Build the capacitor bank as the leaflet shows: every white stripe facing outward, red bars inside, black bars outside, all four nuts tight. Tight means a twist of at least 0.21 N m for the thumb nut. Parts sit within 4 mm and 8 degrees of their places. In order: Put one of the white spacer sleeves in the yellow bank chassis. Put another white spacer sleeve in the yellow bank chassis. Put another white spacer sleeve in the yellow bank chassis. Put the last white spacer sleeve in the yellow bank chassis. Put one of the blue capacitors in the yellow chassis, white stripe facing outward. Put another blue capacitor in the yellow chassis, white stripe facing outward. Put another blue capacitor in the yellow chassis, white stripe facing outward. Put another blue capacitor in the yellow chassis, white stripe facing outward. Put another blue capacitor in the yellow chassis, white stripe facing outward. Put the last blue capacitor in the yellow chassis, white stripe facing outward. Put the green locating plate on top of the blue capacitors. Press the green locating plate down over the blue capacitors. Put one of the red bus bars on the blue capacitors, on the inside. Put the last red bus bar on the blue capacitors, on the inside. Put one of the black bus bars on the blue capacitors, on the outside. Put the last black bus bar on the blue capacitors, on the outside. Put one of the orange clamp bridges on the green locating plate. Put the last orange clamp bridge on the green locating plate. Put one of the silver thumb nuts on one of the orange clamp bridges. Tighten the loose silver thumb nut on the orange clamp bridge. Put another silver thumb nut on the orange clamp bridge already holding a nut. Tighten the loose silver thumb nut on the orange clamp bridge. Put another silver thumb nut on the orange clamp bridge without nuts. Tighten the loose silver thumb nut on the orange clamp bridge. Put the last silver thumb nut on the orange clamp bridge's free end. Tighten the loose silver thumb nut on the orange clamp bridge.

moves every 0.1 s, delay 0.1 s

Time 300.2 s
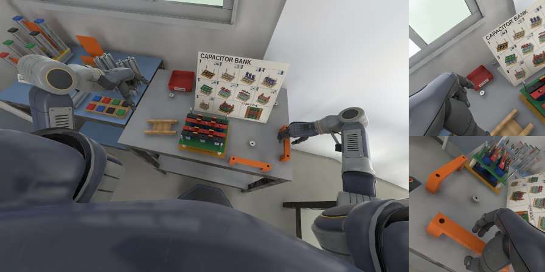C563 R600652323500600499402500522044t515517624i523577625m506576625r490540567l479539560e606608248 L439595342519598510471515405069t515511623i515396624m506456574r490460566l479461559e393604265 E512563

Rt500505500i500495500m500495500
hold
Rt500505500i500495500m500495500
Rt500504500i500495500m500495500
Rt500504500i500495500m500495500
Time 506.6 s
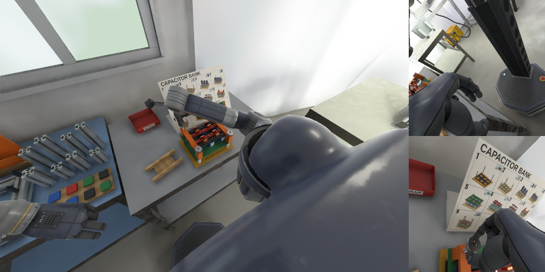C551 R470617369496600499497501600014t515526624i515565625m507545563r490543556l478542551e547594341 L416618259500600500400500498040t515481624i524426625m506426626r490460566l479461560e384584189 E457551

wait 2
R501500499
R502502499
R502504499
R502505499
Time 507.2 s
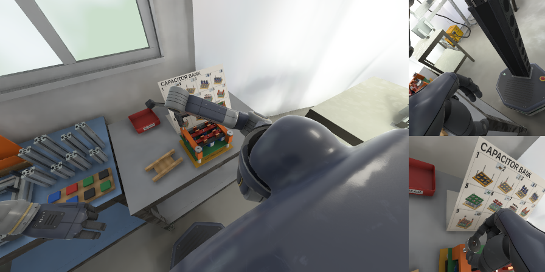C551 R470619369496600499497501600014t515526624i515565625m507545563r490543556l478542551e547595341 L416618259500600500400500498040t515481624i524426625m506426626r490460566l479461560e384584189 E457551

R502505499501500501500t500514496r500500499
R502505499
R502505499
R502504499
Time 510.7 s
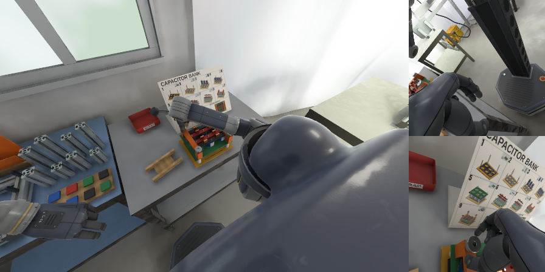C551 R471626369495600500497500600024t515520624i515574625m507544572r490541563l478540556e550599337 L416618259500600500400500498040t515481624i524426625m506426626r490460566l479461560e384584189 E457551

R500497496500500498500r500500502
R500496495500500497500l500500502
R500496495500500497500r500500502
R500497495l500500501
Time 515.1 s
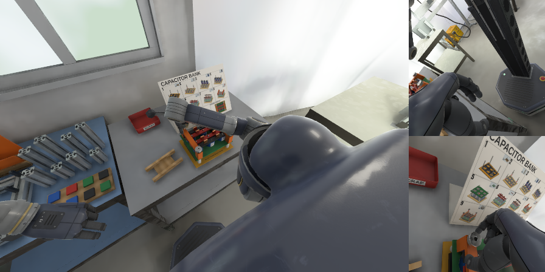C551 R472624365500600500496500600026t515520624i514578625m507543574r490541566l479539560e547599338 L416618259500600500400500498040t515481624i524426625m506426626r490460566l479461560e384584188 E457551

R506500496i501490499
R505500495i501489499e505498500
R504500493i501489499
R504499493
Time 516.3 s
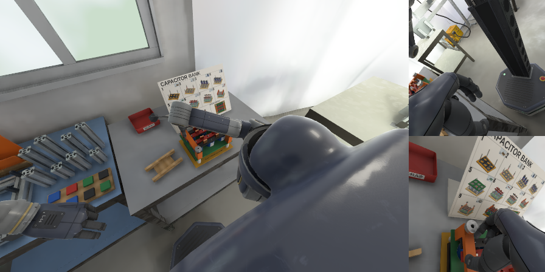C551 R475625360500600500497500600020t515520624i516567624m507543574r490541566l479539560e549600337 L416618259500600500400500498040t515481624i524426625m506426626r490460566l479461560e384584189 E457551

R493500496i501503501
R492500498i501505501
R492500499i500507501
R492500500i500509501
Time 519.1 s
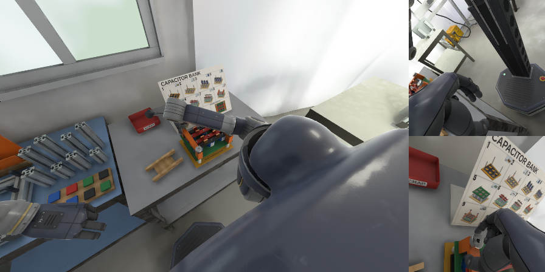C551 R471625366500600500496500600025t515520624i516576625m507543574r490541566l479539560e547598339 L417618259500600500400500498040t515481624i524426625m506426626r490460566l479461560e385584188 E457551

R507500496i499491499
R507500495
R507499494i500490499
R505499493i501490499
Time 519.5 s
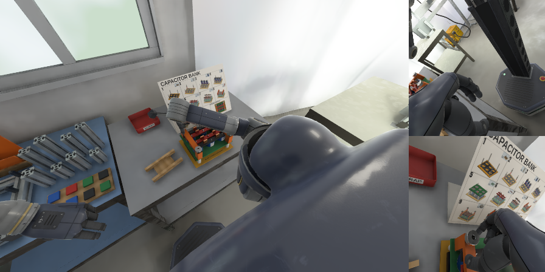C551 R473625365500600500497500600024t515520624i514576625m507543574r490541566l479539560e549599337 L416618259500600500400500498040t515481624i524426625m506426626r490460566l479461560e384584188 E457551

R504499493
R503499493i502490499
R502500492
R501500491i502491499
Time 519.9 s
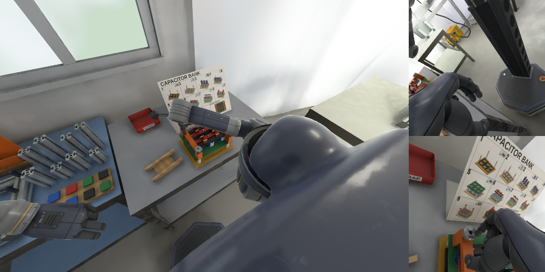C551 R475625364500600500497500600023t515520624i514573625m507543574r490541566l479539560e550600337 L416618259500600500400500498040t515481624i524426625m506426626r490460566l479461560e384584189 E457551

R500500491i502492499
R498500491
R497500491i502496499
R496499492
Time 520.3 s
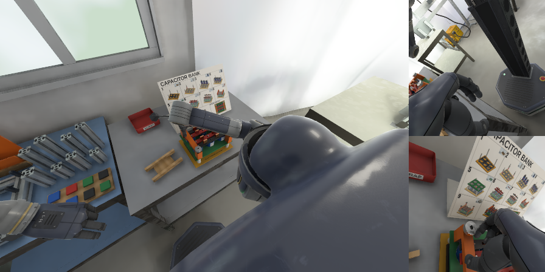C551 R475625361500600500497500600020t515520624i516568625m507543574r490541566l479539560e550601336 L416618259500600500400500498040t515481624i524426625m506426626r490460566l479461560e384584189 E457551

R494500494i501500500
R493500495i500502500
R493500496i500504501
R493500498i500506501e495497504
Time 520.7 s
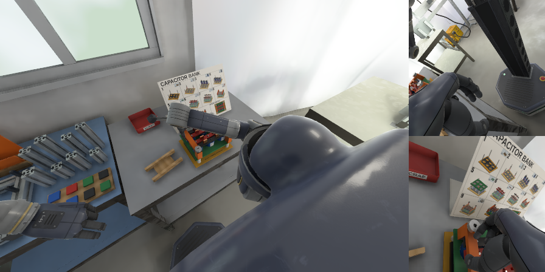C551 R473625360500600500497500600020t515520624i516566624m507543574r490541566l479539560e547601337 L416618259500600500400500498040t515481624i524426625m506426626r490460566l479461560e384584189 E457551

R493500499i500508501
R493500500i500510501
R493501501i500511502
R494501503i500513502
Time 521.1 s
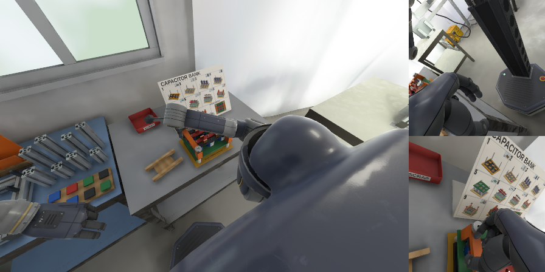C551 R471625359500600500497500600019t515520624i516566624m507543574r490541566l479539560e545600339 L416618260500600500400500498040t515481624i524426625m506426626r490460566l479461560e384584190 E457551

R495501504i500515502
R496501505i499516502
R497501506i499517502
R498501507i498518501
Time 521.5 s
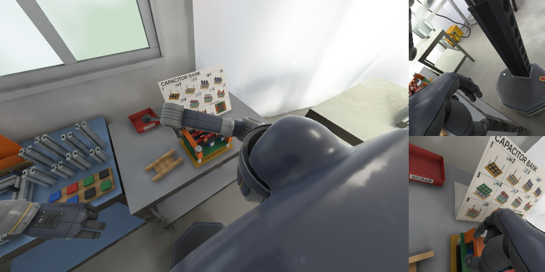C551 R468625360500600500496500600020t515520624i517568625m507543574r490541566l479539560e543599340 L416618260500600500400500498040t515481624i524426625m506426626r490460566l479461560e384584190 E457551

R499501508i498519501
R501501508i497518500
R503501508
R503500507i497505500
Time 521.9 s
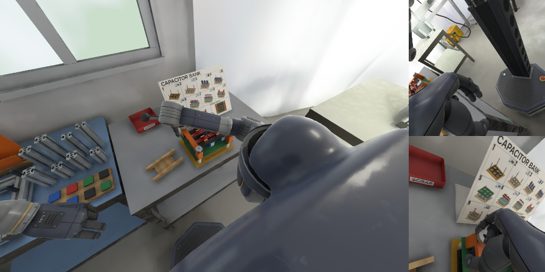C551 R467625362500600500496500600029t515520624i515586625m507543574r490541566l479539560e543599339 L416618259500600500400500498040t515481624i524426625m506426626r490460566l479461560e385584189 E457551

R503499505i498499500
R503499504i501490500
R503499503i502488500
R504499503
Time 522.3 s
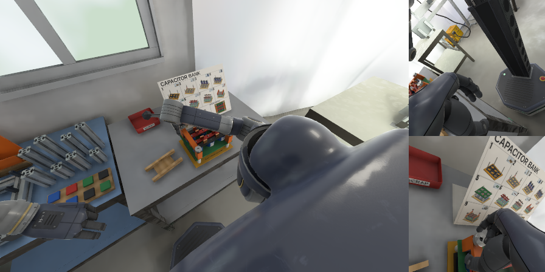C551 R468625365500600500497500600027t515520624i514581626m507543574r490541566l479539560e544599339 L416618259500600500400500498040t515481624i524426625m506426626r490460566l479461560e384584189 E457551

R505500502i501492500
R506499500i500492499
R507499499i500493499
R508499498i500493499
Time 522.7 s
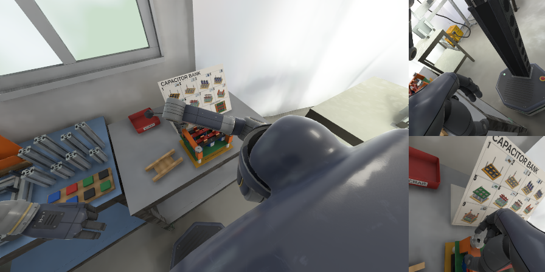C551 R470625366500600500496500600025t515520624i516577626m507543574r490541566l479539560e546599339 L417618259500600500400500498040t515481624i524426625m506426626r490460566l479461560e385584189 E457551

R508499497i499492499
R508500496e506498499
R508500495i500490499
R505500495
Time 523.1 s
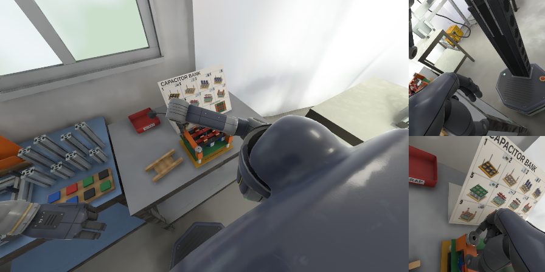C551 R473625365500600500497500600025t515520624i514576626m507543574r490541566l479539560e549599338 L416618259500600500400500498040t515481624i524426625m506426626r490460566l479461560e384584188 E457551

R502500496i501490498
Ri501490498
Ri501490498
hold
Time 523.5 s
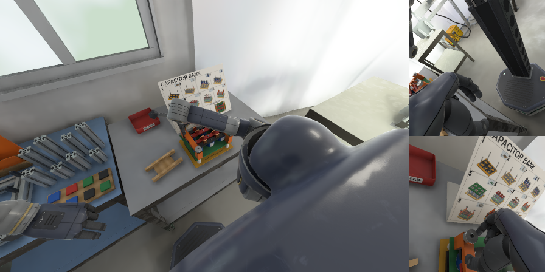C551 R473625366500600500497500600024t515520624i514574625m507543574r490541566l479539560e549599337 L416618259500600500400500498040t515481624i524426625m506426626r490460566l479461560e384584188 E457551

R500499495
R501499494i502491499
R502499493i502490499
R503500493
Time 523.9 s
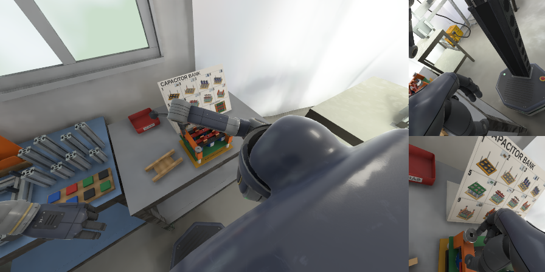C551 R474625365500600500497500600024t515520624i514575625m507543574r490541566l479539560e549599337 L416618259500600500400500498040t515481624i524426625m506426626r490460566l479461560e384584188 E457551

R502500492i502490499
R501499491
R500499491
R499500491
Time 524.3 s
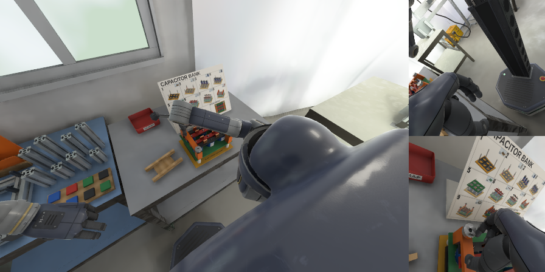C551 R475625363500600500497500600022t515520624i515570625m507543574r490541566l479539560e550600336 L416618259499600500400499498040t515481624i524426625m506426626r490460566l479461560e384584189 E457551

R498500492i502495499
R496500492i502497500
R495500493i501499500
R494500494i501501500
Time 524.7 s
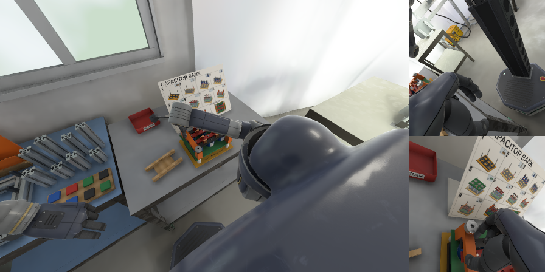C551 R475625360500600500497500600020t515520624i516567625m507543574r490541566l479539560e549601337 L416618259499600500400500498040t515481624i524426625m506426626r490460566l479461560e384584189 E457551

R493500496i500503500
R492500497i500505501
R492500498i500507501
R493500499i500509502
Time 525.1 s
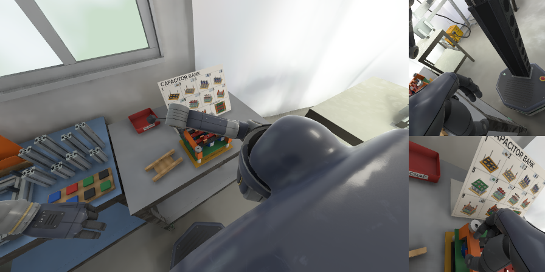C551 R472625359500600500497500600019t515520624i516565624m507543574r490541566l479539560e547601338 L416618260500600500400500498040t515481624i524426625m506426626r490460566l479461560e384584190 E457551

R494500502i500511502
R494500503i500513502
R494500504i500515502
R495500505i499516502
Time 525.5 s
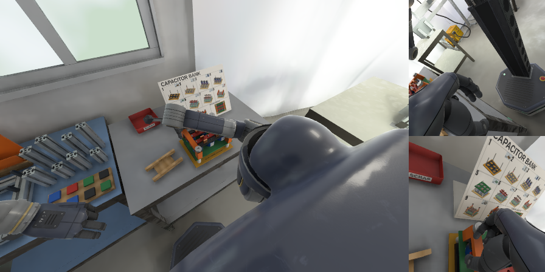C551 R470625360500600500496500600019t515520624i517566624m507543574r490541566l479539560e544600339 L416618260500600500400500498040t515481624i524426625m506426626r490460566l479461560e384584190 E457551

R496501506i499518502
R497501507i498519501
R499501508i498520501
R501501508i497519500
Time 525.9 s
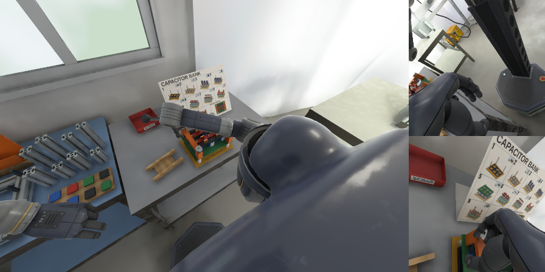C551 R467625361500600500496500600024t515520624i517574626m507543574r490541566l479539560e543600340 L416619260500600500400500498040t515481624i524426625m506426626r490460566l479461560e385584190 E457551

R503501508i497514500e501496503
R503500507
R503499505i498500500
R502499504i500490500
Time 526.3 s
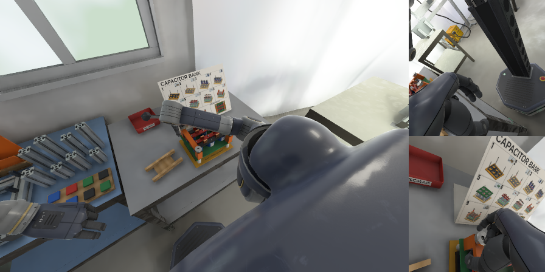C551 R467625363500600500496500600031t515520624i514587626m507543574r490541566l479539560e543599339 L416618259500600500400500498040t515481624i524426625m506426626r490460566l479461560e384584189 E457551

R503499504i501487500
R504500503
R505500502i501492499
R506500500i501493499
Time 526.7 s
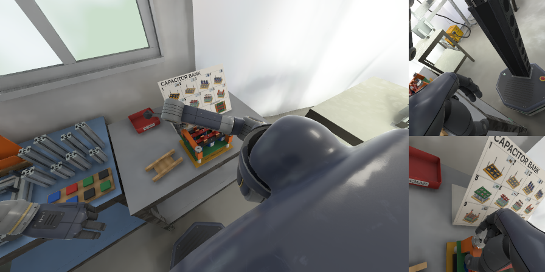C551 R469625366500600500496500600025t515520624i515577626m507543574r490541566l479539560e545599339 L416618259500600500400500498040t515481624i524426625m506426626r490460566l479461560e384584189 E457551

R507499499i500493499
R508499499i500493499
R508500498
R508500496i500492499
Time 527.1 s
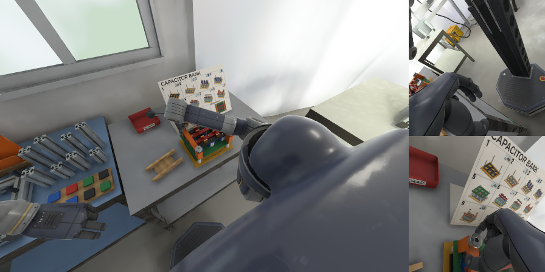C551 R472625366500600500496500600025t515520624i515577625m507543574r490541566l479539560e547599338 L416618259500600500400500498040t515481624i524426625m506426626r490460566l479461560e384584189 E457551

R507500495i500491499
R506500494
R505500493i500490499
R505500492i501490499
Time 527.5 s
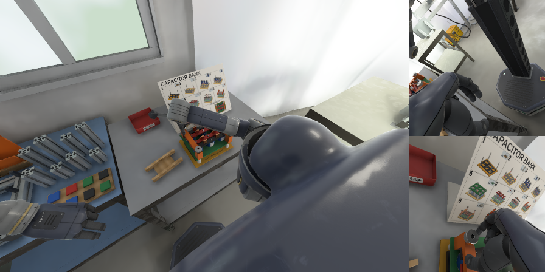C551 R474625365500600500497500600024t515520624i514576625m507543574r490541566l479539560e549600337 L416618259500600500400500498040t515481624i524426625m506426626r490460566l479461560e384584189 E457551

R504500492
R502500492
R501500491
R500499491
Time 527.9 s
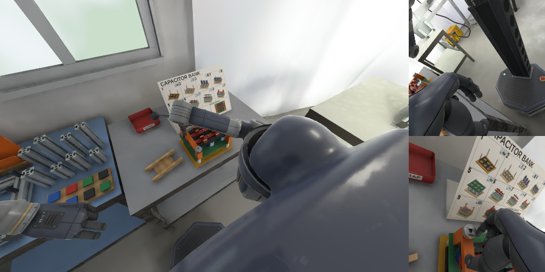C551 R475625363500600500497500600023t515520624i514572625m507543574r490541566l479539560e550601336 L416618259500600500400500498040t515481624i524426625m506426626r490460566l479461560e384584189 E457551

R499499492
R498499492i502495500
R497500492i502497500
R495500493
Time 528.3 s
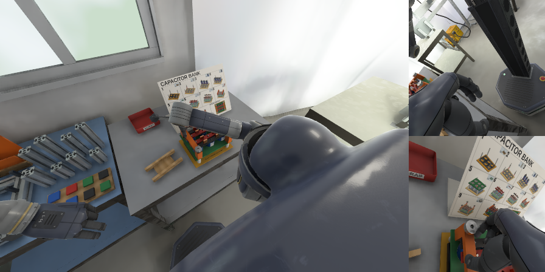C551 R475625361500600500497500600021t515520624i515569625m507543574r490541566l479539560e550601336 L416618259500600500400500498040t515481624i524426625m506426626r490460566l479461560e384584189 E457551

R493499494i501500500e495497504
R492499496i501501500
R492500498i500504500
R492501498i500506501
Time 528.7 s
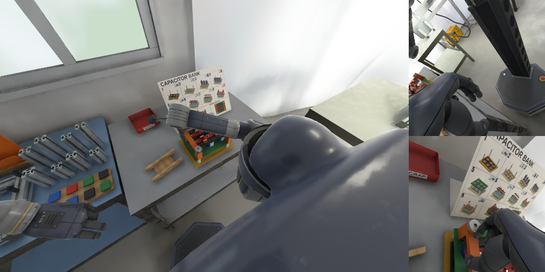C551 R473625360500600500497500600020t515520624i516566624m507543574r490541566l479539560e547601338 L416618259499600500400499498040t515481624i524426625m506426626r490460566l479461560e384584189 E457551

R491501499i500508501
R491501501i501510502
R491501503i501511502
R492501504i501513502
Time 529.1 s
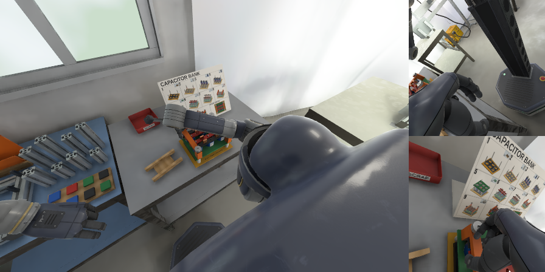C551 R470625360500600500497500600019t515520624i516565624m507543574r490541566l479539560e545600339 L416618260500600500400500498040t515481624i524426625m506426626r490460566l479461560e384584190 E457551

R495501504i500515502
R496502505i500517502
R497501506i499518502
R499500507i498518501
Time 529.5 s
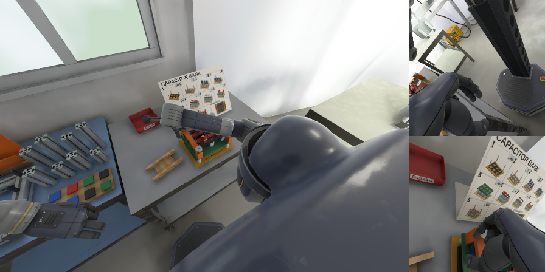C551 R468626360500600499496501600021t515520624i517568625m507543574r490541566l479539560e543600339 L416618260500600500400500498040t515481624i524426625m506426626r490460566l479461560e384584190 E457551

R500500509i498519501
R502500509
R504500508i497511500
R503499505i498502499
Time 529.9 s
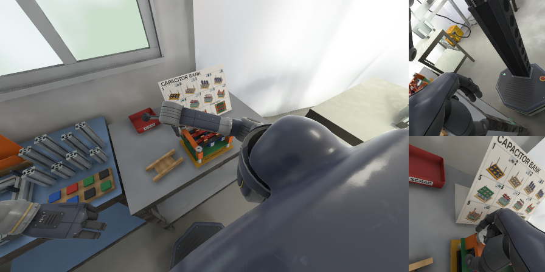C551 R467626363500600500496500600030t515520624i515586626m507543574r490541566l479539560e543599339 L416618259500600500400500498040t515481624i524426625m506426626r490460566l479461560e384584189 E457551

R502499503i500491500
R503499503i501488500
R504499503
R504499502i500492499
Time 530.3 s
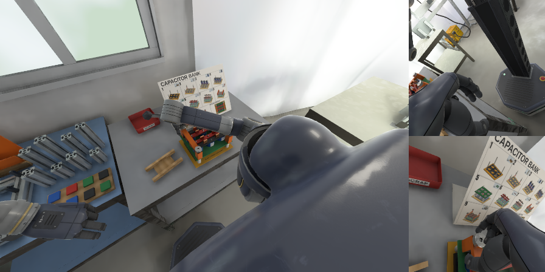C551 R469626365500600500497500600026t515520624i515578626m507543574r490541566l479539560e544599339 L416618259500600500400500498040t515481624i524426625m506426626r490460566l479461560e384584189 E457551

R504499500i500493499
Ri500493499
hold
Ri500493499
R501499498
R500500501i499492499
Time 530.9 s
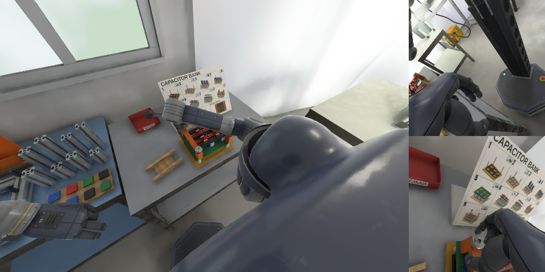C551 R469625366500600500496500600025t515520624i515576626m507543574r490541566l479539560e545599339 L417618259500600500400500498040t515481624i524426625m506426626r490460566l479461560e385584189 E457551

R499498504500499500500i499492499
R500493504500496500500e502493504
R502488502500492500500e508491504
R505491502501487500500e514494500
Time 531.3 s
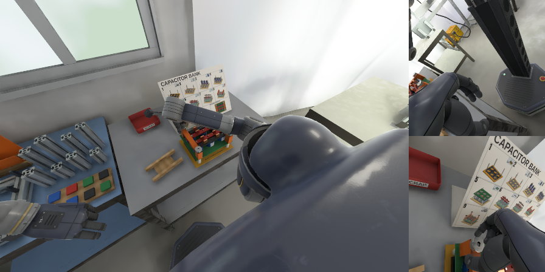C551 R468624368500600500492500600021t515520624i515570625m507543574r490541566l479539560e546597340 L416618259500600500400500498040t515481624i524426625m506426626r490460566l479461560e384584189 E457551

R506496503501485500500i500503500e518498496
R506498503500485500500i500504501e518499494
R505498502500487500500i500504501e516500494
R504499500500493500500e509499497
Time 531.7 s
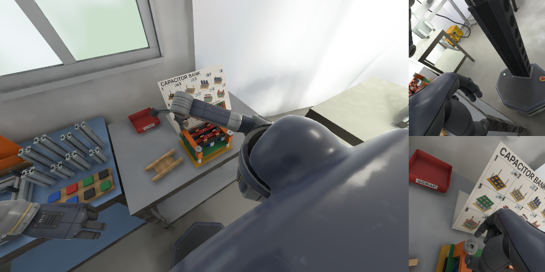C551 R471622369500600500469500595023t515520624i515573625m507543574r490541566l479539560e553596338 L416618259500600500400500498040t515481624i524426625m506426626r490460566l479461560e384584189 E457551

hold
hold
R500499499500500501500
Rt500499500i500503500m499500501
